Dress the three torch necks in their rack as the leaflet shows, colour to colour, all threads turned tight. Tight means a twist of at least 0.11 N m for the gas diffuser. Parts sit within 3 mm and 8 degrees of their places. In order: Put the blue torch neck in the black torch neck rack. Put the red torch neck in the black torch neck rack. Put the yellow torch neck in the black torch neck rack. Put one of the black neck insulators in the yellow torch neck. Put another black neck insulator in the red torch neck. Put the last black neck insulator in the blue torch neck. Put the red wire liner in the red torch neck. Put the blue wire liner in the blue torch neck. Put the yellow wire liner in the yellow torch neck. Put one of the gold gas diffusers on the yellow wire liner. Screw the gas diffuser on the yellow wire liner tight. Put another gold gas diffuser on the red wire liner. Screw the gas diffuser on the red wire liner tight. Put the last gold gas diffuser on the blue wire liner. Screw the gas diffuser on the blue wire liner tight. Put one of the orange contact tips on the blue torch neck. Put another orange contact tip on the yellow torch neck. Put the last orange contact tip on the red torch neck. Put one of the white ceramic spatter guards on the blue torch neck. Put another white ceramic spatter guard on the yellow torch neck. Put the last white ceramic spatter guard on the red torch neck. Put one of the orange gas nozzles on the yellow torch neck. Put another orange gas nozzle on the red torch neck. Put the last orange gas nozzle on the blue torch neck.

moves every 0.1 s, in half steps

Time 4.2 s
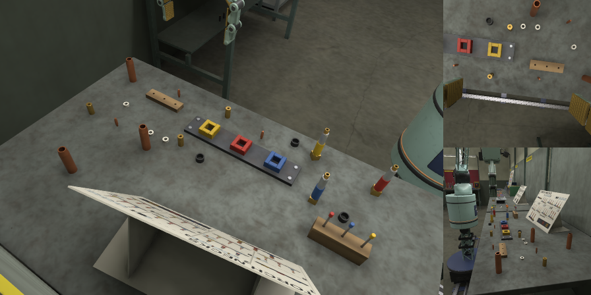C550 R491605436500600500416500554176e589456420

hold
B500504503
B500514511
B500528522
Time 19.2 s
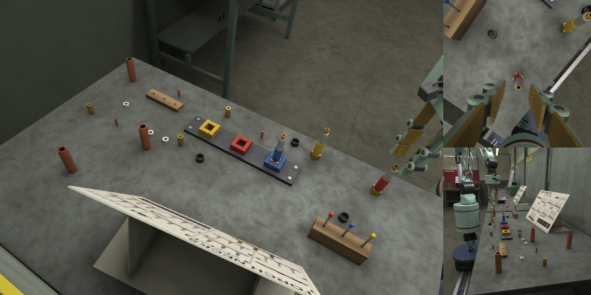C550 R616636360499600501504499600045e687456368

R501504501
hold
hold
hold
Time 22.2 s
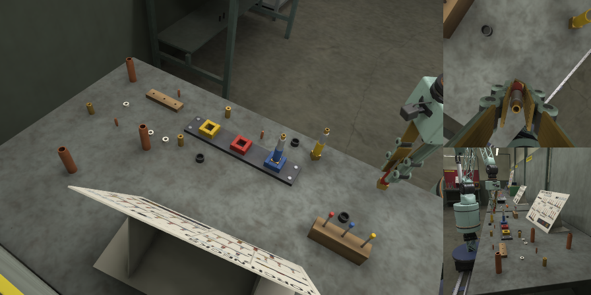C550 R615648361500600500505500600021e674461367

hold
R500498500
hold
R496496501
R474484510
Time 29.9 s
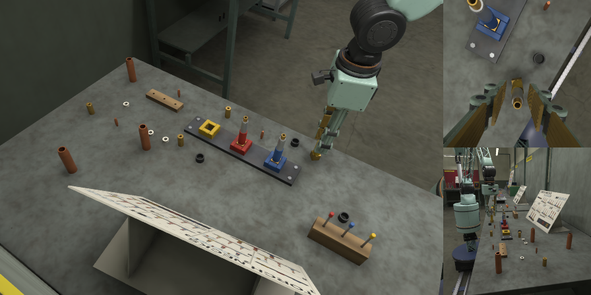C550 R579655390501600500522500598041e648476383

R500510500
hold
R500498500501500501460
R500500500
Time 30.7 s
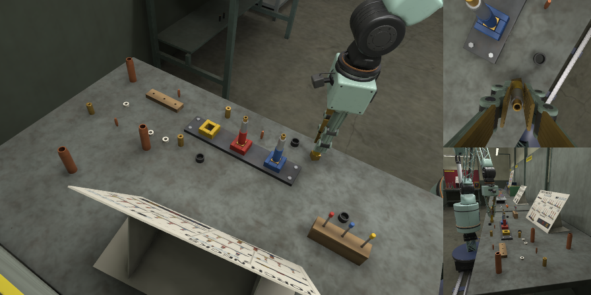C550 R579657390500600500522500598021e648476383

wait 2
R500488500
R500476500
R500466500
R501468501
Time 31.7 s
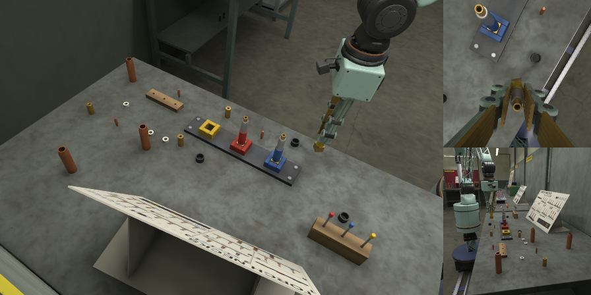C550 R579647390500600500522500598021e654472383

hold
hold
R470484505500506500500
R439466509500512500500
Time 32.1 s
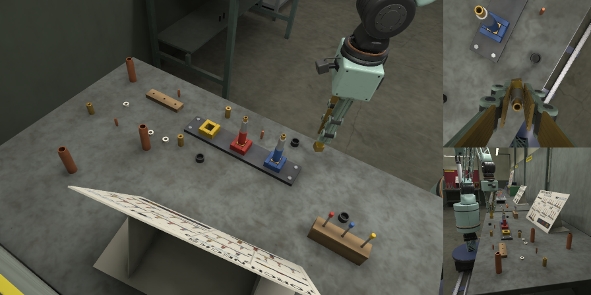C550 R578647391500600500523500597021e654472383

R414450518499518499500
R405446523500520500500
R399446525500522503500
R399450525501522504500
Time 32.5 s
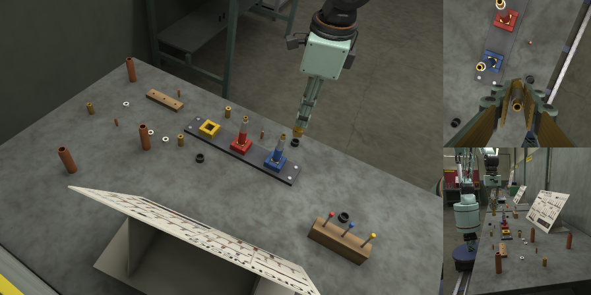C550 R559636395502600499536500593021e648476385

R398452527501522504500
R399448528501520504500
R396446528501520504500
R395450526501522504500
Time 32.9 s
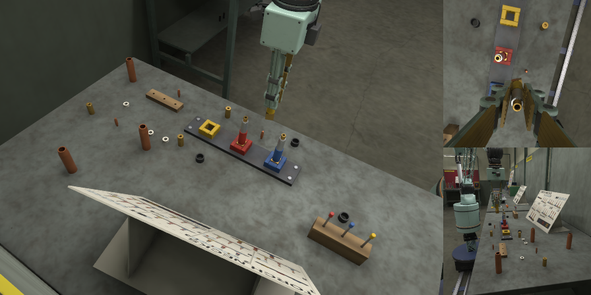C550 R538625400502600499550499587021e639483388

R392474526501522504500
R394506525501522504500
R407546521501522504500
R421574517501520504500
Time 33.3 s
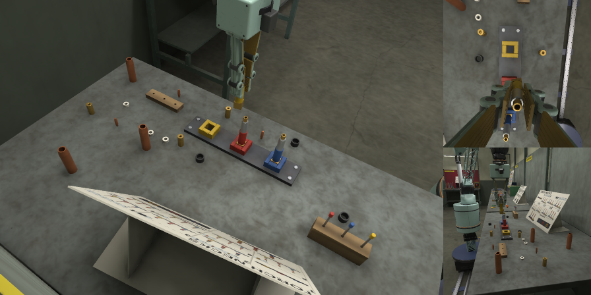C550 R518624406503600499563499577021e624496391

R428590516502520506500
R434588516502520506500
R444574515501518507500
R458558510500514506500
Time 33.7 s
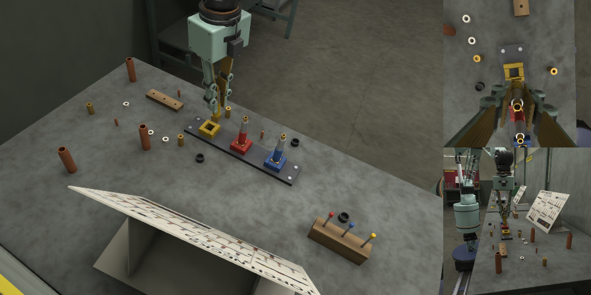C550 R504642409502600500573498568021e611512393

R478534506
R493518501
hold
hold
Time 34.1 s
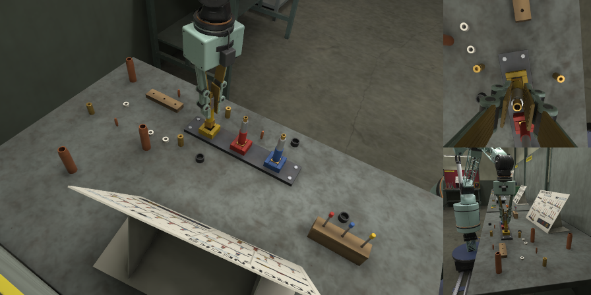C550 R501647410500600500576500566021e609515394

hold
hold
R501504501
R503510500
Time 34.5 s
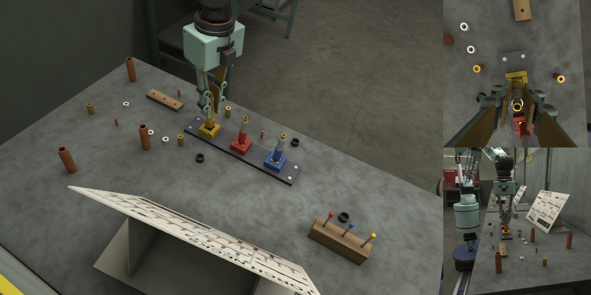C550 R502647410500600500575500566021e609515394

R503516500
R501520499
R499526499
R499530499
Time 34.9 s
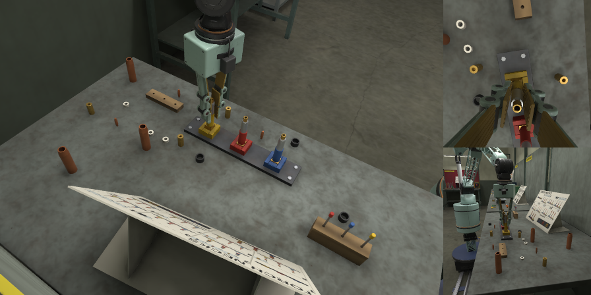C550 R502652410500600500575500566021e608516394

R497520500
hold
hold
hold
R501502499500500500515
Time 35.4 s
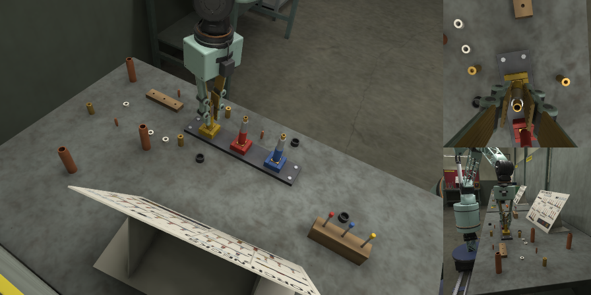C550 R501654410500600500575500566021e607518394

hold
hold
hold
hold
hold
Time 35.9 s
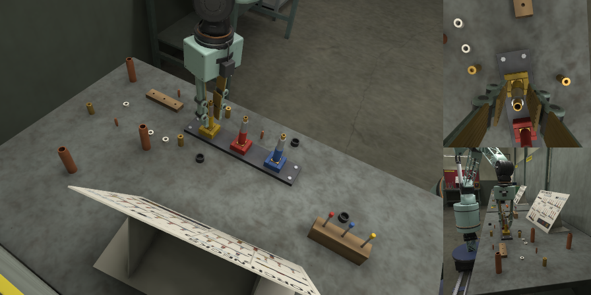C550 R502654409500600500575500566036e607518394

R500466500
R501432501
R501396501
R499392499500500500504
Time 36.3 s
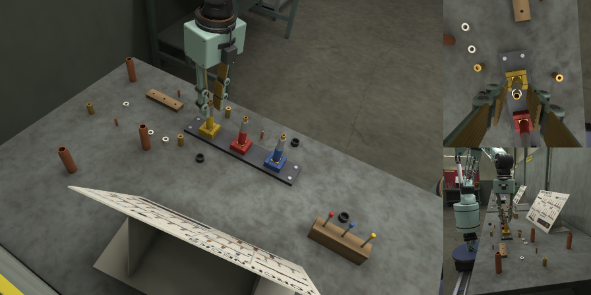C550 R502642410500600500575500566036e610513394

R492408473500502500500
R483436445501506499500
R479486417500508497500
R479528407500510497500
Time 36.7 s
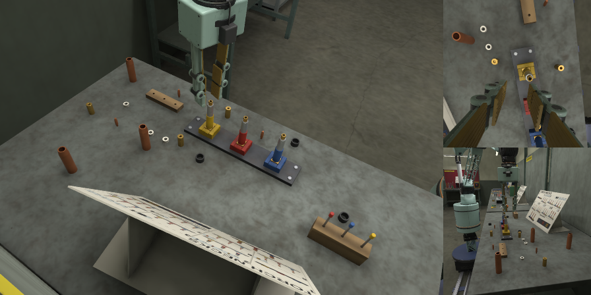C550 R499628400500600500578500563040e612509388

R486574421499510499500
R492600443500510500504
R495612461499510501500
R495610464499510501500
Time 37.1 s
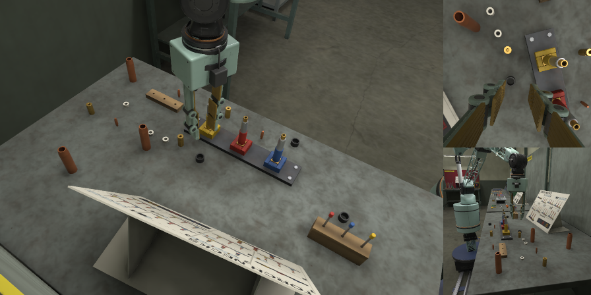C550 R497646387501600501582499557044e606517381

R496596477499508501500
R498576489
R499546499500502503500
R499522501500502503504
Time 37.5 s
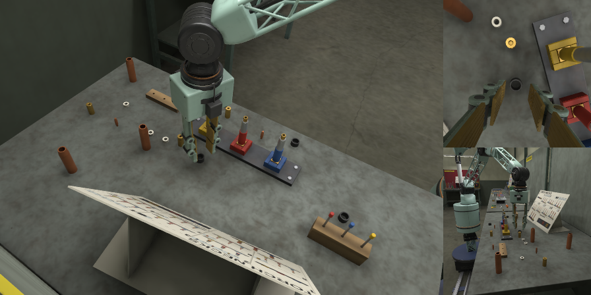C550 R496662384501600501584499554044e601525380

hold
R500500503499500501500
R499500501499500501497
hold
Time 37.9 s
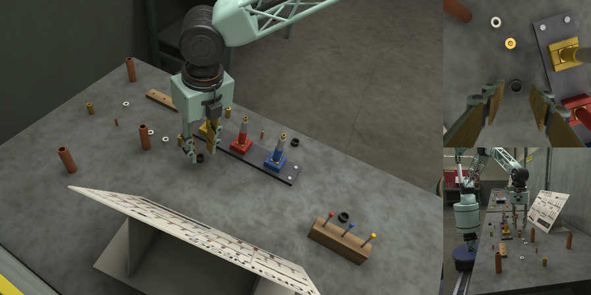C550 R496663384500600500584500553048e601524380

hold
hold
hold
hold
R499512501
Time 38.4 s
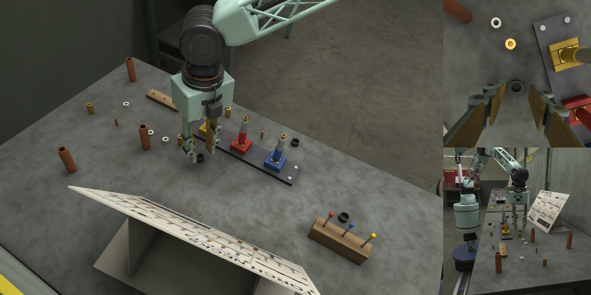C550 R496663384500600500585500553045e601524380

R497522503
R497528503
R499522501
R499514501
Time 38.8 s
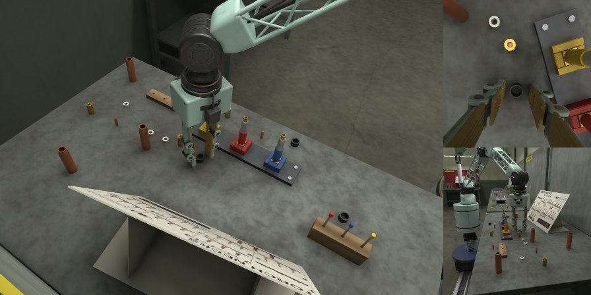C550 R496668385500600500585500553045e599527380

hold
R500500500
R500498500500500500460
R500500500500500500460
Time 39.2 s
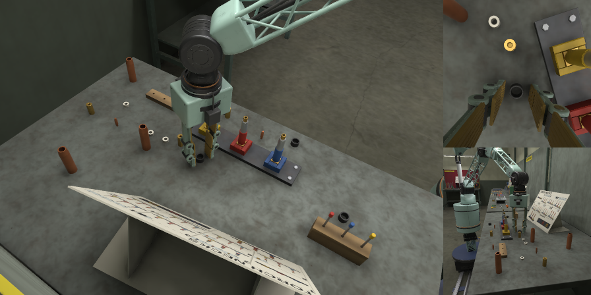C550 R495668385500600500585500553045e599527380

R500500500500500500460
hold
R500500500500500500467
hold
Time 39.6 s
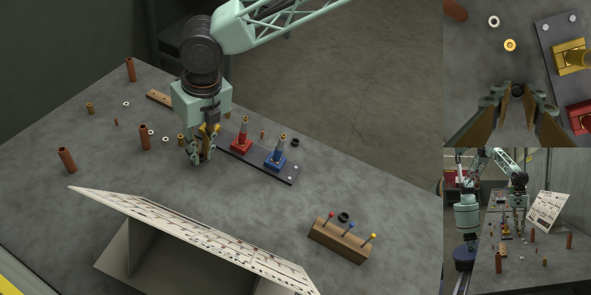C550 R495668385500600500585500553023e599527380

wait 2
R500488500
R500478500
R501470499
R500472500
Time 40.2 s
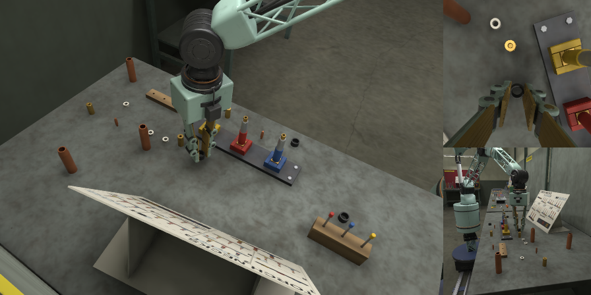C550 R495664385500600500585500553023e600525380

R499472501
R497472503
R499482501
hold
